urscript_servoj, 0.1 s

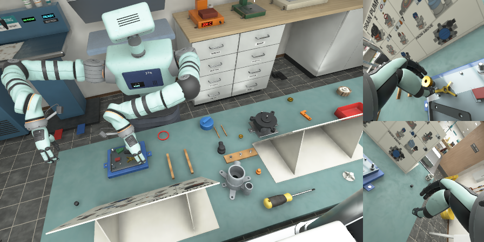R joints 119 100 -95 116 -110 67 -162, 528 -319 153, 0 0 -100, 99 17 0, 35, tips 12 16 105, 18 63 105, 3 63 106. L joints 116 25 -87 91 114 -121 165, 529 -34 59, 0 0 -100, -83 -56 0, 35, tips 13 -15 105, 18 -63 105, 3 -63 105. Torso joints 156. Base. Camera 973 164 738, -67 0 -74, 9 99 -8
servoj([2.0778, 1.7404, -1.6509, 2.0306, -1.9125, 1.1698, -2.8328]) # right
rq_move(144) # right
set_thumb([0.012, 0.016, 0.105]) # right
set_index([0.018, 0.063, 0.105]) # right
set_middle([0.003, 0.063, 0.106]) # right
servoj([2.0265, 0.4349, -1.5266, 1.5892, 1.9842, -2.1110, 2.8878]) # left
rq_move(143) # left
set_thumb([0.013, -0.015, 0.105]) # left
set_index([0.018, -0.063, 0.105]) # left
set_middle([0.003, -0.063, 0.105]) # left
set_torso([0.156])
set_base([0.000, 0.000, 0.0000])

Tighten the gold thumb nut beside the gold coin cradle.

set_thumb([0.013, 0.015, 0.105]) # right
set_middle([0.003, 0.064, 0.106]) # right
servoj([2.0356, 0.4280, -1.5358, 1.5773, 2.0055, -2.1156, 2.9071]) # left
set_thumb([0.012, -0.015, 0.105]) # left
set_index([0.018, -0.062, 0.105]) # left
set_base([0.000, 0.000, -0.0003])
